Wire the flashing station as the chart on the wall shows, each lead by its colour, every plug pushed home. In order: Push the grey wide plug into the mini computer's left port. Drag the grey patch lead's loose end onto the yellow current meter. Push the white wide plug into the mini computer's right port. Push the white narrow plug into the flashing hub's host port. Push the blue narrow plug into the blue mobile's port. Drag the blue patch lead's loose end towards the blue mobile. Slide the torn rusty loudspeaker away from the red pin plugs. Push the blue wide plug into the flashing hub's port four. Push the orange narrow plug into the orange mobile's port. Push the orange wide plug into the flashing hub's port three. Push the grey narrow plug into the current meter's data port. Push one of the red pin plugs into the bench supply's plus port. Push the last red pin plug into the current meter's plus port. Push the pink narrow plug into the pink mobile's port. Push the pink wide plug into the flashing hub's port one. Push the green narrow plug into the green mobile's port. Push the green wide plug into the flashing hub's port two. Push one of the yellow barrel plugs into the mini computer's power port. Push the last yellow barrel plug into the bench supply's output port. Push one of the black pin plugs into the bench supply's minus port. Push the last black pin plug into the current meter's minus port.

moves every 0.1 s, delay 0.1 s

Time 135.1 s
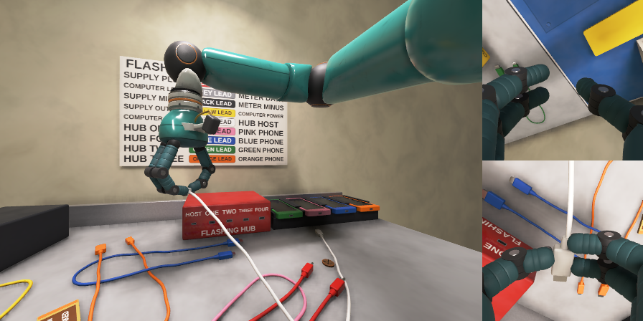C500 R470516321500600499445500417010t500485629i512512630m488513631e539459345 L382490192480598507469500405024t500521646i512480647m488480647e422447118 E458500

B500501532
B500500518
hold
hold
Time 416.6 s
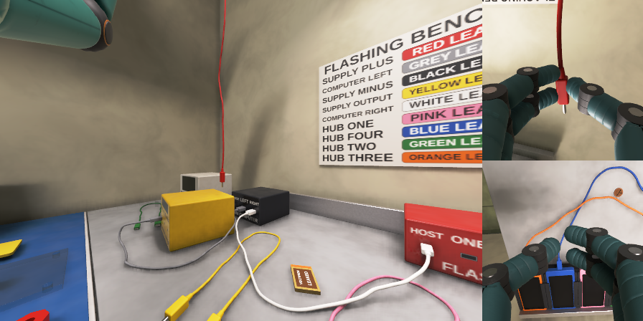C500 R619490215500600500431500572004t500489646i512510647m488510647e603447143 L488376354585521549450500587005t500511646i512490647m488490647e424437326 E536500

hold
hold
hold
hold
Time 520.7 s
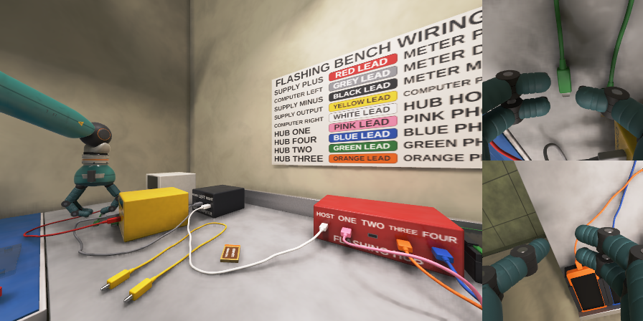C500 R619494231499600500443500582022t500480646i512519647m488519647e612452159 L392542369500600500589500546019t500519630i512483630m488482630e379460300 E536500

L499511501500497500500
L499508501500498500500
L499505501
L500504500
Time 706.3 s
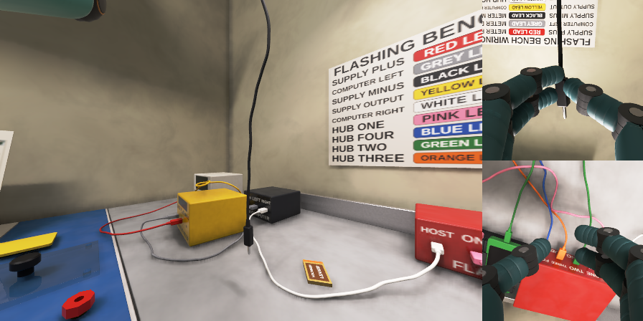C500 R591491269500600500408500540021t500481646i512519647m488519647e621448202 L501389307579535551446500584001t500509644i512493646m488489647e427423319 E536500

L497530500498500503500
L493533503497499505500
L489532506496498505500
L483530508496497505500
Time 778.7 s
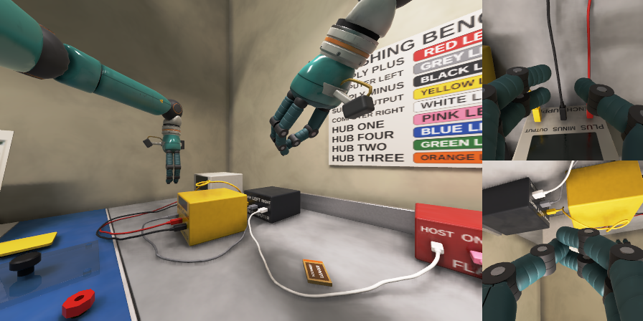C500 R524490325471572563408497461000t500497644i512503645m488503646e600461247 L441514389500600499446500584021t500519645i512482646m488482646e407448322 E536500

R534490469489511497500 L509512527500499501500
R535490469489510497500 L510511527
R534489469490510497500 L510510524
R532490468490511497500 L509510520
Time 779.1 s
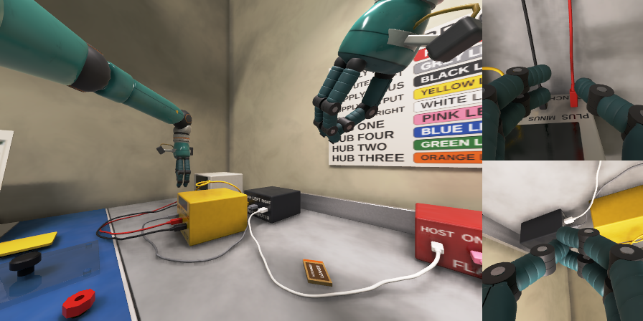C500 R541485309485583554402497478000t500497644i512503645m488503646e609452235 L446519402499600499445500584021t500519645i512482646m488482646e424452332 E536500

R532491467489511496500e511482476 L509508516
R534491467489511497500e510483474 L509507512
R534494467490512498500 L508506507
R533497466490514500500 L506505504
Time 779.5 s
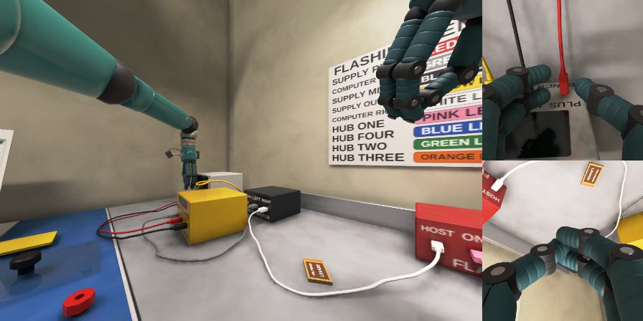C500 R554481296496590544400499494000t500497644i512503645m488503646e612447227 L449522407499600499445500584021t500519645i512482646m488482646e431456335 E536500

R530500466490514501500
R528504465490515502500 L501501501
R528504463491515502500
R529503462491516502500e509496465
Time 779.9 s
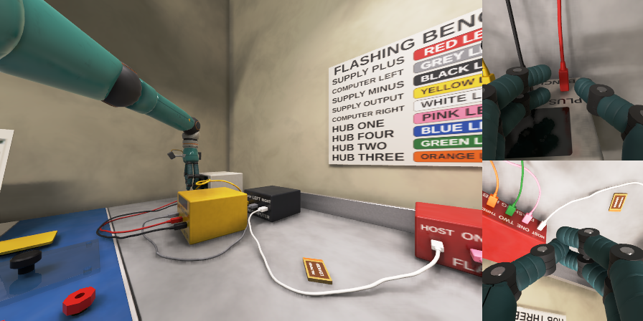C499 R564482279503595532402497517000t500497644i512503645m488503646e614445212 L449523407499600499446500584021t500519645i512482646m488482646e432457335 E536500

R528501464490515502500e506495467 L500500499
R528501465490515503500
R528503464490516503500
R528500465491515502500
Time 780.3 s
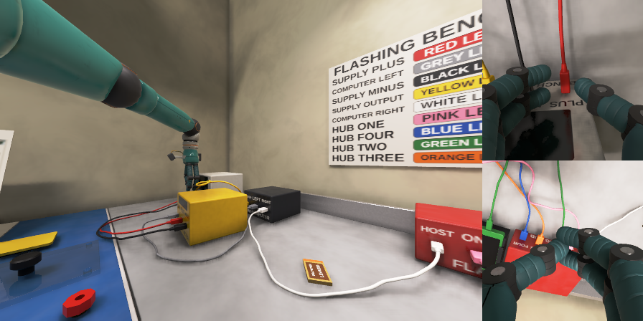C500 R581483262504599516409497542000t500497644i512503645m488503646e621445195 L451523408499600499445500584021t500519645i512482646m488482646e434457336 E536500

R522502471493512501500
R515502480495508501500
R508501490497504500500
hold
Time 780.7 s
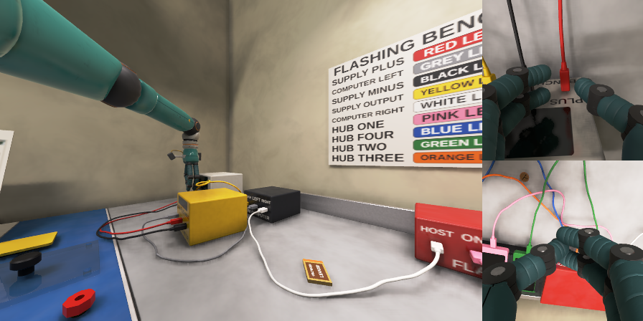C500 R588484253504600508415499553000t500497644i512503645m488503646e622446187 L451523407499600499445500584021t500519645i512482646m488482646e434457336 E536500

hold
hold
hold
hold
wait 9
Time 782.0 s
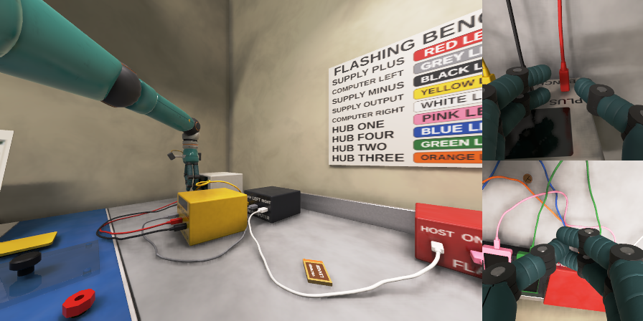C500 R588484253505600507415500553000t500497644i512503645m488503646e622446186 L451523407499600499445500584021t500519645i512482646m488482646e434457336 E536500

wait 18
L500504501
L501508502
L501510501
L501511501
L500511501
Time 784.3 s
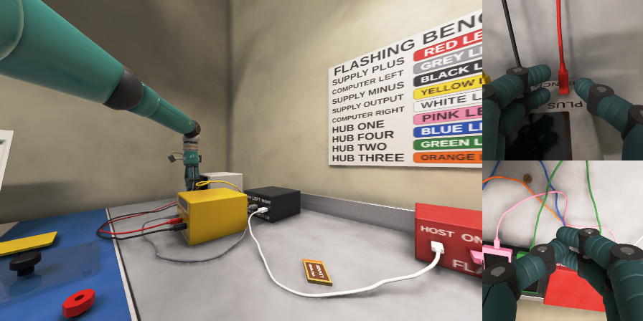C500 R588484253505600507415500553000t500497644i512503645m488503646e622446186 L451526408499600499445500584021t500519645i512482646m488482646e434459336 E536500

L501510502500500499500
L501507502
L501506501
L501505500
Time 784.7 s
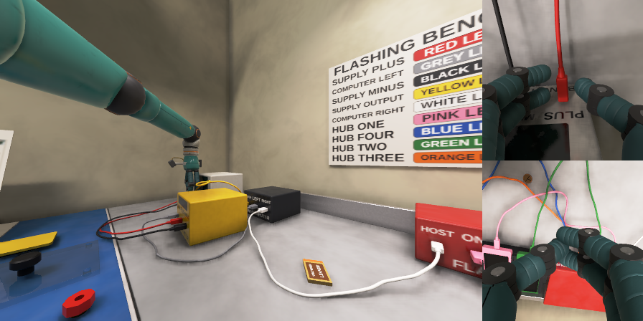C500 R588484253505600507415500553000t500497644i512503645m488503646e622446186 L451530409499600499445500584021t500519645i512482646m488482646e436461337 E536500

L500505500
hold
hold
hold
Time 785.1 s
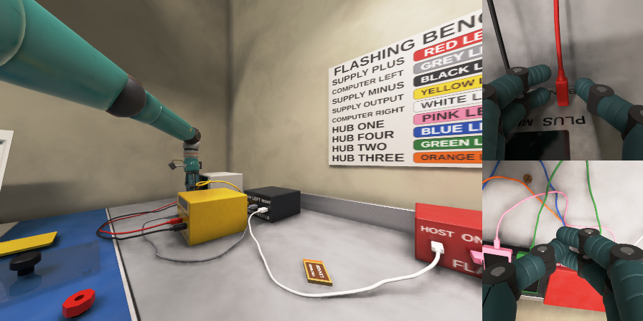C500 R588484253505600507415500553000t500497644i512503645m488503646e622446186 L451532409500600499445500584021t500519645i512482646m488482646e436462337 E536500

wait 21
Lt500495500i500504500m500504500
hold
Lt500495500i500504500m500504500
Lt500495500i500504500m500505500
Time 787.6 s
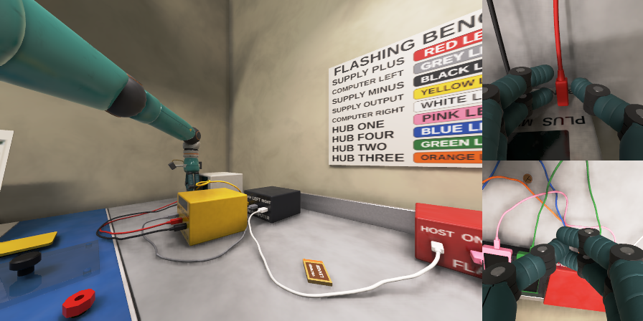C500 R588484253505600507415500553000t500497644i512503645m488503646e622446186 L451532409499600499445500584014t500515645i512485646m488485646e436462337 E536500

Lt500495500i500504500
Lt500495500i500504500m500505500
Lt500501500i500505500m500505500
Lt500495498i500504499m500504499
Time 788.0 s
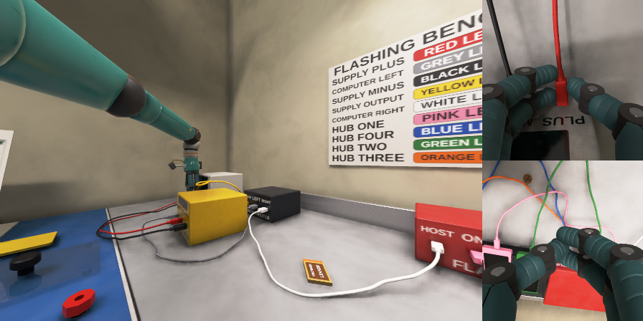C500 R588484253505600507415500553000t500497644i512503645m488503646e622446186 L451532409499600499445500584007t500512646i512488647m488488647e436462337 E536500

Lt500485493i500511495m500511495
L500500501t500477489i500515493m500516493
Lt500477488i500516492m500516492
Li500515493
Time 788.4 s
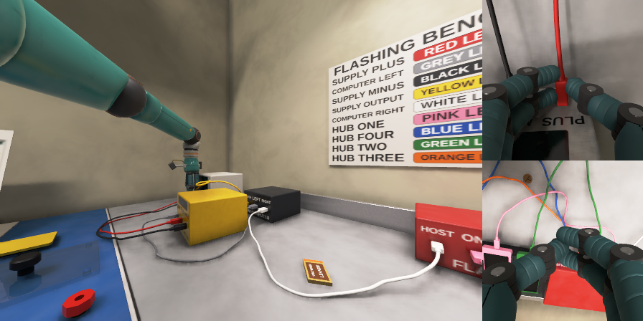C500 R588484253505600507415500553000t500497644i512503645m488503646e622446186 L451532409499600499445500584004t500510645i512490646m488489647e436462337 E536500

Lt500479489
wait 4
L501500501
L502500501
L503500502
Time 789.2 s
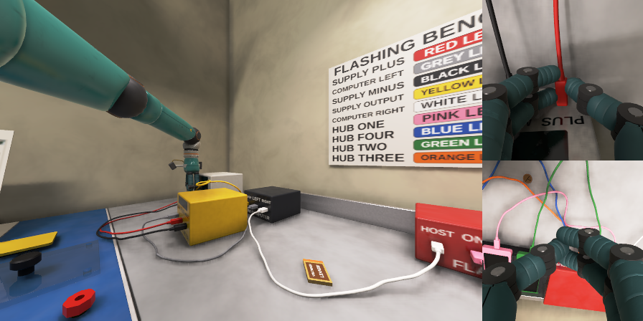C500 R588484253505600507415500553000t500497644i512503645m488503646e622446186 L451532409499600499445500583003t500510645i512490646m488489647e437463337 E536500

L504500502
L504501502
L505501502
hold
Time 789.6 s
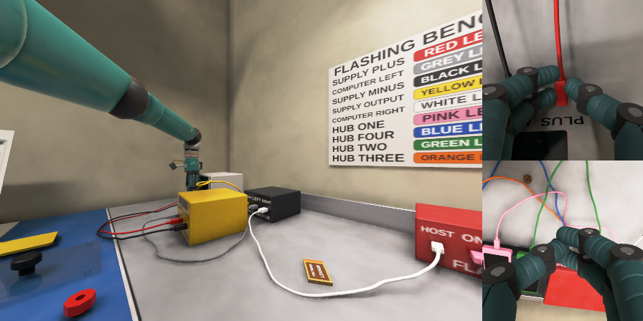C500 R588484253505600507415500553000t500497644i512503645m488503646e622446186 L451532409499600499445500583003t500510645i512490646m488489647e437463338 E536500

hold
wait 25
L506500502
hold
L507500501
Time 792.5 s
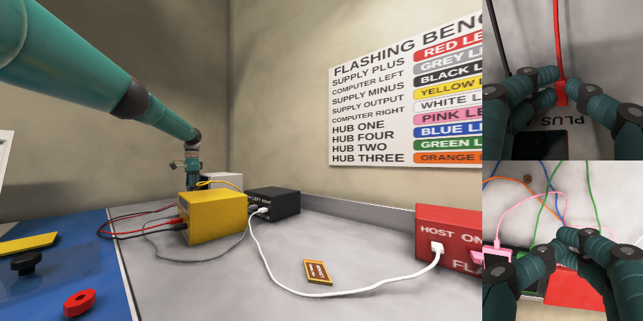C500 R588484253505600507415500553000t500497644i512503645m488503646e622446186 L452532409499600499445500583003t500510645i512490646m488489647e438463338 E536500

L507501501
hold
hold
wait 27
L508501502
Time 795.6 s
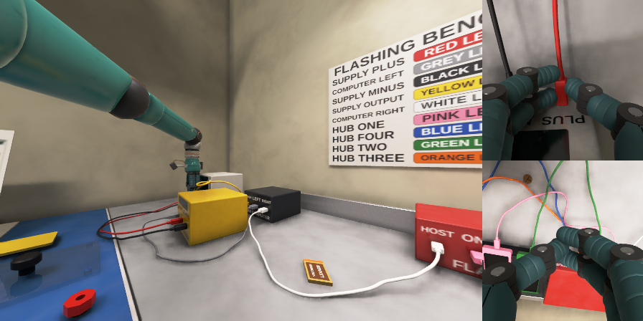C500 R588484253505600507415500553000t500497644i512503645m488503646e622446186 L452532409499600499445500583003t500510645i512490646m488489646e438463338 E536500

hold
L508500502
hold
hold
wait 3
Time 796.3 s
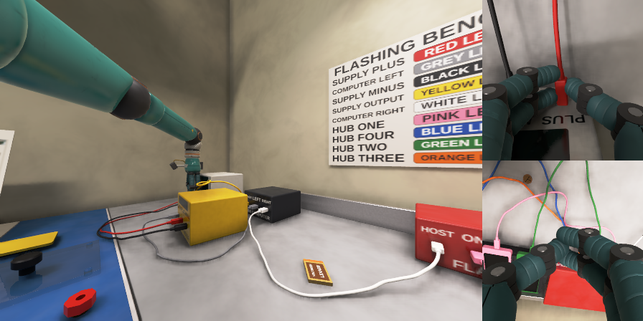C500 R588484253505600507415500553000t500497644i512503645m488503646e622446186 L452532409498600499445500583003t500510645i512490646m488489646e438463338 E536500

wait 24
L506500502
L504500502
L502500501
L501499500
L500500499
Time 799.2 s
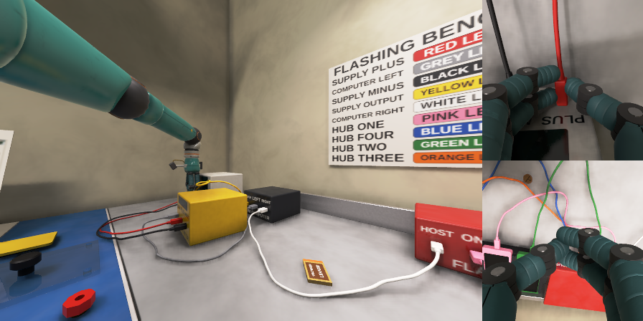C500 R588484253505600507415500553000t500497644i512503645m488503646e622446186 L451532409499600499445500583003t500510645i512490646m488489647e437463337 E536500

L499500499
L499500499
hold
hold
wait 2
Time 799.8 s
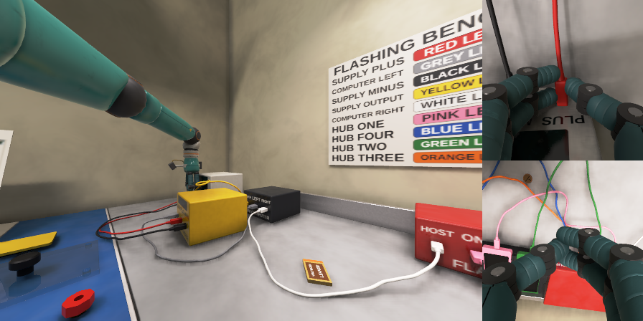C500 R588484253505600507415500553000t500497644i512503645m488503646e622446186 L451532409500600499445500583003t500510645i512490646m488489647e436462337 E536500

L500500500t500484492i500512495m500513495
Lt500496497i500502498m500503498
L500500500t500507500i500494500m500495500
Lt500509500i500492500m500493500
Lt500509501i500492501m500493500
